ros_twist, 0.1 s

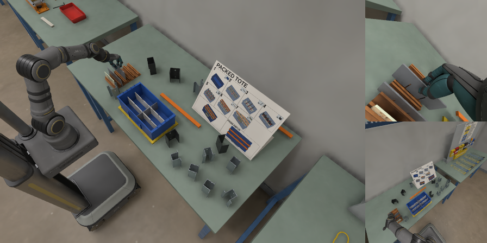R 511 163 95, 0 0 -100, 100 -2 0, 0, tips 13 34 104, 19 44 105, 3 45 105. Base. Camera 135 -785 1031, 36 38 -85, 73 -68 0

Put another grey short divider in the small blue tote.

twist: {linear: {x: 0.002, y: -0.002, z: 0.045}, angular: {x: -0.01, y: 0.00, z: -0.08}}
gripper: {position: 0.000}
thumb: {thumb_x: 0.000, thumb_y: 0.000, thumb_z: 0.000}
index: {index_x: 0.000, index_y: 0.000, index_z: 0.000}
middle: {middle_x: 0.000, middle_y: 0.000, middle_z: 0.000}
cmd_vel: {linear: {x: 0.000, y: 0.000}, angular: {z: 0.00}}
